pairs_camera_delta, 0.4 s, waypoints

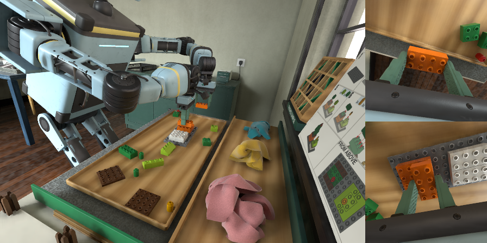R 11 -4 808, -7 92 39, -33 35 -88, 31. L 107 -98 984, -7 92 39, -95 -18 26, 63. Base. Camera 373, 7 -92 -39

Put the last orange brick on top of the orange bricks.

R: position x=+0 y=+3 z=+1 grip=-31 | L: position x=+0 y=+0 z=+0 grip=-10 | base forward=+0 left=+0 turn_left=+0.0
